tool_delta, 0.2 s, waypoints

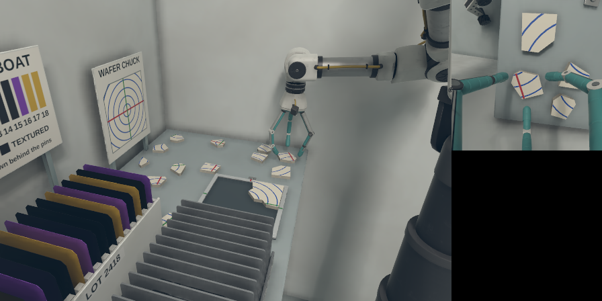R 217 497 955, 0 100 0, -78 0 62, 72, tips 0 -42 199, 37 21 199, -37 21 199. Base. Camera 1337, 1 47 88, 100 -1 0

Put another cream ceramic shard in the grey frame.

R494500506500500504501t500500500i500500500m500500500 B500500500
